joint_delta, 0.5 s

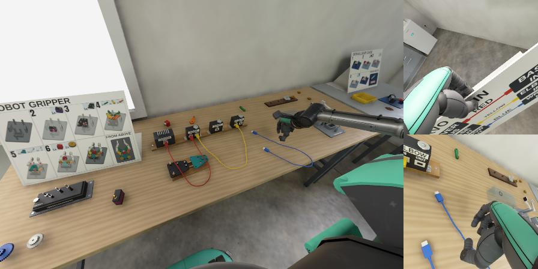R joints 77 95 -97 96 58 -41 52, 421 -580 58, -4 0 -100, 84 -53 -4, 13, tips 17 27 106, 17 67 108, 6 44 74, -10 40 66, -22 39 59. L joints 97 140 -56 113 86 -100 32, 104 623 380, -7 -14 -99, -45 -88 15, 0, tips 14 -39 125, 20 -51 126, 4 -52 125, -13 -50 122, -27 -53 109. Torso joints 295. Base. Camera 111 -32 534, 66 -29 -69, -38 -93 3

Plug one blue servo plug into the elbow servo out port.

R506382525456405352804499t500500500i500500500m500500499r500500500l500500499 L499499502500501499500500t501481493i499516493m501503498r501502499l500500500 B500500500
